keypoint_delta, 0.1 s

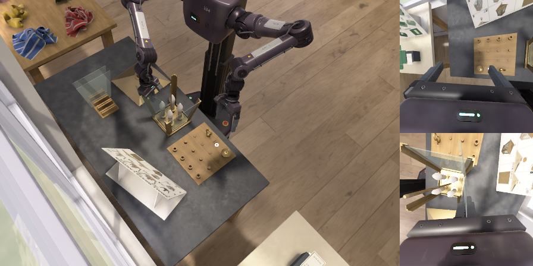R -147 1405 950, 16 98 -8, -56 2 -83, 3. L 209 1328 778, -10 88 -46, -52 35 78, 110. Base. Camera 1725, 6 88 48, 100 -7 0

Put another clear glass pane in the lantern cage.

R508519502505499496505500507 L499500501501499500500499500 B500500500
